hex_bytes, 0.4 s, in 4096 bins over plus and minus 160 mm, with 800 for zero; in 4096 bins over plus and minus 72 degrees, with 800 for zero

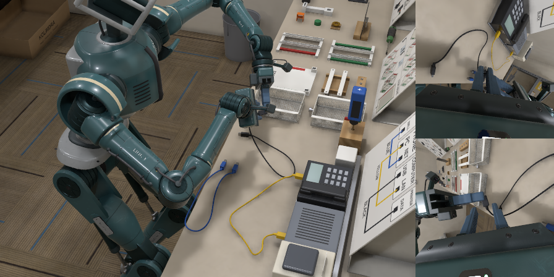R 148 1120 1523, 38 62 69, 13 70 -70, 33. L 181 1137 1558, 7 71 -71, 4 -71 -70, 8. Base. Camera 1293, 0 63 78, 100 0 0

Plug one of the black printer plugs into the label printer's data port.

7F981997C8277EF7AAC28800800800800800800FFB800800800
